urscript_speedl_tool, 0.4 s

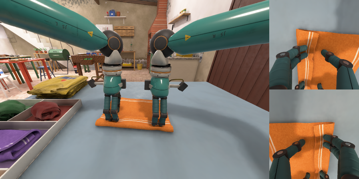R 77 229 277, -1 100 -6, -7 -6 -100, 48, tips 0 -33 145, 12 32 146, -12 32 146. L -72 229 292, -1 100 -7, 7 7 100, 36, tips 0 28 145, 12 -26 146, -12 -25 146. Base. Head 0 24. Camera 250, 0 41 91, 100 0 0

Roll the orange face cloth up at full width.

speedl(in_tool([0.000, 0.014, -0.001, 0.02, 0.00, 0.00]), a=5) # right
rq_move(108) # right
set_thumb([0.000, -0.023, 0.000]) # right
set_index([0.000, 0.019, 0.000]) # right
set_middle([0.000, 0.021, 0.000]) # right
speedl(in_tool([0.000, -0.017, 0.002, -0.03, 0.00, 0.00]), a=5) # left
rq_move(112) # left
set_thumb([0.000, 0.039, -0.004]) # left
set_index([0.000, -0.040, -0.004]) # left
set_middle([0.000, -0.041, -0.005]) # left
set_base([0.000, 0.000, 0.000])
set_head([0.00, 0.00])
